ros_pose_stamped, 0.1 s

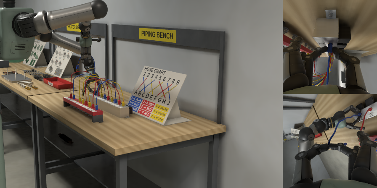R 543 31 344, 34 58 -74, -38 -63 -67, 0, tips 0 -11 129, 23 77 145, 0 4 130, -23 78 145. L 594 18 82, -18 -62 -76, 97 -23 -3, 8, tips 0 14 144, 23 -78 145, 0 -12 146, -23 -78 145. Base. Camera -721 -2182 608, 60 77 -21, 79 -61 0
right_pose: {position: {x: 0.5428, y: 0.0313, z: 0.3442}, orientation: {x: -0.899, y: 0.247, z: -0.095, w: 0.349}}
right_gripper: {position: 0.0000}
right_thumb: {thumb_x: 0.0000, thumb_y: -0.0113, thumb_z: 0.1286}
right_index: {index_x: 0.0230, index_y: 0.0774, index_z: 0.1451}
right_middle: {middle_x: 0.0000, middle_y: 0.0044, middle_z: 0.1305}
right_ring: {ring_x: -0.0230, ring_y: 0.0777, ring_z: 0.1449}
left_pose: {position: {x: 0.5942, y: 0.0180, z: 0.0817}, orientation: {x: 0.734, y: 0.586, z: -0.281, w: 0.201}}
left_gripper: {position: 0.0082}
left_thumb: {thumb_x: 0.0000, thumb_y: 0.0139, thumb_z: 0.1441}
left_index: {index_x: 0.0230, index_y: -0.0776, index_z: 0.1451}
left_middle: {middle_x: 0.0000, middle_y: -0.0119, middle_z: 0.1459}
left_ring: {ring_x: -0.0230, ring_y: -0.0778, ring_z: 0.1449}
base: {forward: 0.0000, left: 0.0000, turn_left: 0.000}

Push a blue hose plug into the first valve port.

right_pose: {position: {x: 0.5430, y: 0.0311, z: 0.3442}, orientation: {x: -0.899, y: 0.247, z: -0.095, w: 0.349}}
right_thumb: {thumb_x: 0.0000, thumb_y: -0.0082, thumb_z: 0.1264}
right_index: {index_x: 0.0230, index_y: 0.0780, index_z: 0.1453}
right_middle: {middle_x: 0.0000, middle_y: -0.0018, middle_z: 0.1266}
right_ring: {ring_x: -0.0230, ring_y: 0.0773, ring_z: 0.1451}
left_pose: {position: {x: 0.5938, y: 0.0177, z: 0.0794}, orientation: {x: 0.734, y: 0.586, z: -0.280, w: 0.199}}
left_gripper: {position: 0.0000}
left_thumb: {thumb_x: 0.0000, thumb_y: 0.0099, thumb_z: 0.1431}
left_index: {index_x: 0.0230, index_y: -0.0803, index_z: 0.1436}
left_middle: {middle_x: 0.0000, middle_y: -0.0060, middle_z: 0.1439}
left_ring: {ring_x: -0.0230, ring_y: -0.0803, ring_z: 0.1439}
base: {forward: -0.0001, left: 0.0002, turn_left: 0.000}
